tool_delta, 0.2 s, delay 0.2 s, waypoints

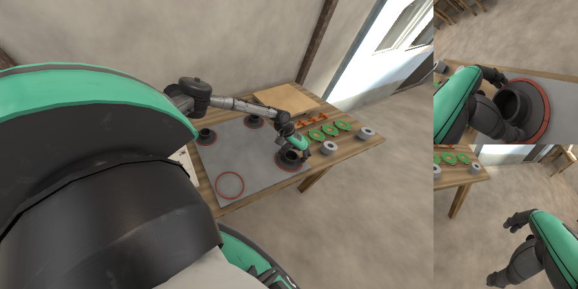R 562 264 -8, 0 100 0, 67 0 75, 84, tips 15 -3 125, 24 96 126, 6 97 125, -10 40 66, -21 40 59. L 311 553 378, 0 100 0, -93 0 35, 84, tips 15 3 125, 23 -96 126, 6 -96 126, -10 -41 66, -21 -39 59. Base. Head 52 48. Camera 588, -4 77 64, 100 5 0

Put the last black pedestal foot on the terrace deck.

R500500500500500499500t500500500i500500500m500500500r500501498l500500500 L500500492500500498501t500500500i501500500m500500500r500500500l501500501 B500500500 E499500
